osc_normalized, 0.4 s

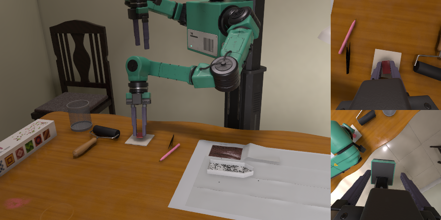R 387 -20 284, 0 0 -100, 0 -100 0, 80. L 508 196 27, 17 29 -94, 86 -51 0, 21. Camera 837 1106 513, -40 -83 -39, -89 45 -5

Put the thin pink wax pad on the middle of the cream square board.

[0.000, 0.000, 0.000, 0.000, 0.000, 0.000, -1.00, -0.001, -0.008, -0.008, 0.000, 0.000, 0.000, 0.62]
